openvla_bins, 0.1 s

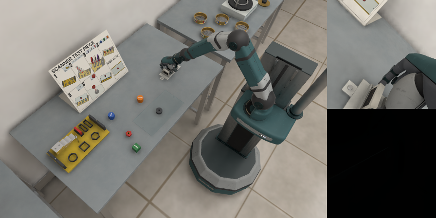R 18 -248 1645, -5 53 84, -79 -54 29, 29, tips 15 15 124, 15 75 125, 6 44 64. Base. Camera 1301, 5 -53 -85

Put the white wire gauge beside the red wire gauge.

128 127 126 128 128 128 38 128 128 128 128 128 128 128 128 128 128 128 128
